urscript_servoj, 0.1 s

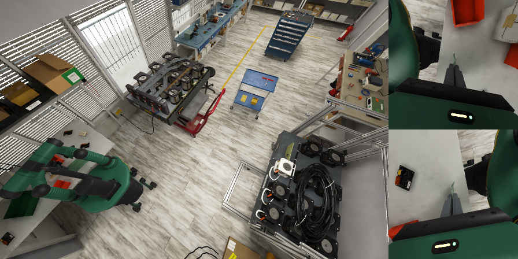R joints 32 -6 53 110 5 73 -70, 356 -62 1043, 1 0 -100, -100 2 -1, 3. L joints 17 -6 35 111 4 73 -74, 358 84 1043, 1 0 -100, 100 -1 1, 3. Torso joints 547. Base. Camera -977 -395 2426, 27 -40 -88, -85 -53 -2
servoj([0.5608, -0.1134, 0.9220, 1.9252, 0.0918, 1.2751, -1.2193]) # right
rq_move(249) # right
servoj([0.2932, -0.1013, 0.6106, 1.9428, 0.0624, 1.2743, -1.2882]) # left
rq_move(249) # left
set_torso([0.547])
set_base([0.000, 0.000, 0.0000])

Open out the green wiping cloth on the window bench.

servoj([0.5550, -0.0667, 0.9396, 1.9552, 0.0586, 1.2248, -1.1891]) # right
rq_move(255) # right
servoj([0.2866, -0.0685, 0.6181, 1.9739, 0.0470, 1.2251, -1.2724]) # left
rq_move(255) # left
